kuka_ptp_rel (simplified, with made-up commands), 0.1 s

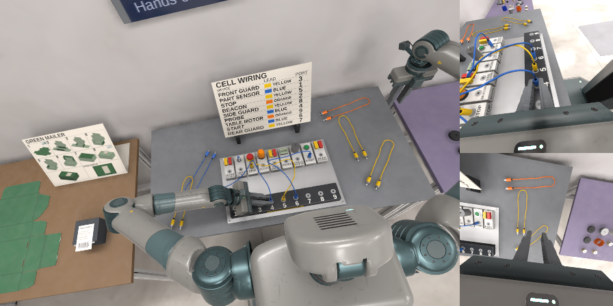R joints 107 63 -104 92 -82 91 27, 602 -481 278, 0 0 -100, 0 -100 0, 26. L joints 64 55 -107 133 -122 26 -8, 361 63 63, 0 -75 -66, -100 0 0, 14. Torso joints 775. Base. Camera 29 108 1163, 47 7 -88, -13 -98 -15

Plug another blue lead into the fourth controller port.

L: PTP_REL {A1 -0.06, A2 -0.02, A3 0.04, A4 -0.04, A5 0.03, A6 0.00, A7 -0.05}
L: GRIP(0.4)
